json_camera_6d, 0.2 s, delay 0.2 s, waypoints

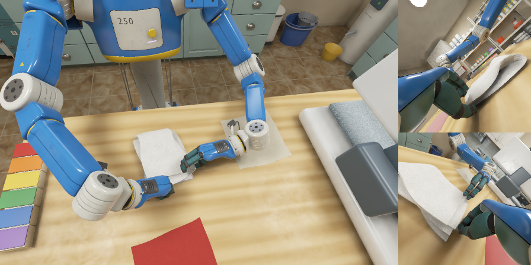R -116 179 598, -7 51 86, 93 -29 24, 0, tips 14 47 123, 20 53 125, 5 51 124. L -26 104 639, -64 60 48, 65 9 75, 40, tips 15 -20 124, 21 -74 126, 4 -75 125. Base. Camera 1532, 7 -52 -85
{"right": {"position": [-0.116, 0.179, 0.598], "rotation": [-0.372, -0.808, 0.456, 0.926, -0.289, 0.244], "gripper": 0.000, "thumb": [0.014, 0.047, 0.123], "index": [0.020, 0.053, 0.125], "middle": [0.005, 0.051, 0.124]}, "left": {"position": [-0.026, 0.104, 0.639], "rotation": [-0.408, -0.796, 0.447, 0.653, 0.088, 0.753], "gripper": 0.040, "thumb": [0.015, -0.020, 0.124], "index": [0.021, -0.074, 0.126], "middle": [0.004, -0.075, 0.125]}, "base": [0.000, 0.000, 0.000]}

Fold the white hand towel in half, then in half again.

{"right": {"position": [-0.116, 0.178, 0.598], "rotation": [-0.364, -0.810, 0.459, 0.929, -0.282, 0.239], "gripper": 0.001, "thumb": [0.018, 0.070, 0.111], "index": [0.019, 0.035, 0.117], "middle": [0.005, 0.045, 0.121]}, "left": {"position": [-0.037, 0.104, 0.633], "rotation": [-0.401, -0.798, 0.449, 0.658, 0.090, 0.747], "gripper": 0.040, "thumb": [0.015, -0.019, 0.124], "index": [0.021, -0.074, 0.126], "middle": [0.004, -0.075, 0.126]}, "base": [0.000, 0.000, 0.000]}
